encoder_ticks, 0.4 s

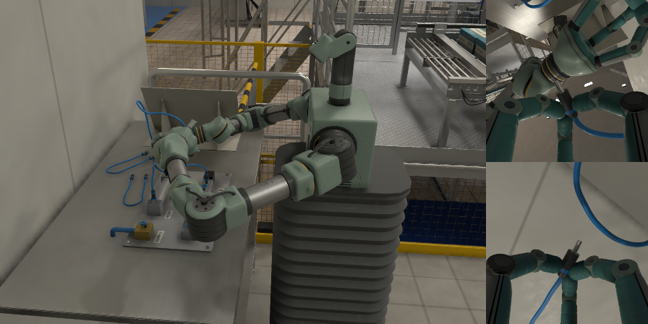R joints 57 39 -66 121 21 -75 1, 627 -110 214, 94 26 -21, -26 97 4, 7, tips 0 -14 133, 4 8 132, -8 8 131. L joints 77 37 -73 105 136 -40 -119, 486 -53 291, 0 -97 -25, 100 2 -9, 8, tips 0 15 131, 3 -8 130, -9 -8 130. Torso joints 437. Base. Camera 179 1310 912, 8 -88 -46, -100 -10 0
2694,2492,1301,3430,2287,1191,2057,7,0,-14,133,4,8,132,-8,8,131,2927,2469,1213,3248,3595,1592,699,8,0,15,131,3,-8,130,-9,-8,130,437,0,0,2048

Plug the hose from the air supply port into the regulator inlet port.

2693,2491,1301,3431,2287,1190,2058,5,0,5,119,-13,-8,111,10,-6,113,2927,2469,1212,3249,3595,1592,699,0,0,-1,122,-10,7,112,7,6,112,437,0,-43,2201
